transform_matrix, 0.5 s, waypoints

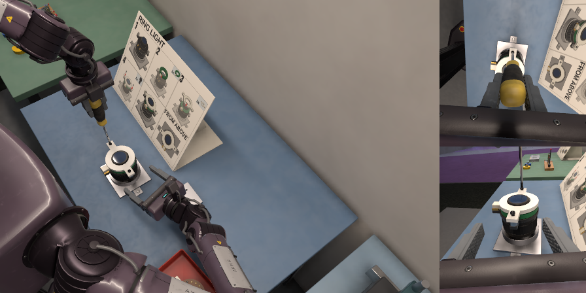R 322 -28 989, 1 98 -21, 100 -1 0, 84. L 349 131 1153, 0 0 -100, 98 -18 0, 28. Base. Camera 73 -474 1937, 43 32 -85, 64 -77 4
right matrix: 0.004 1.000 0.007 0.322 0.208 -0.007 0.978 -0.028 0.978 -0.003 -0.208 0.989; gripper: 0.084
left matrix: 0.183 0.983 0.000 0.349 0.983 -0.183 -0.001 0.131 -0.001 0.000 -1.000 1.153; gripper: 0.028
base: 0.000 0.000 0.000

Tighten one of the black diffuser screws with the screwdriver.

left matrix: -0.191 0.982 -0.002 0.348 0.982 0.191 0.000 0.129 0.000 -0.002 -1.000 1.159; gripper: 0.000
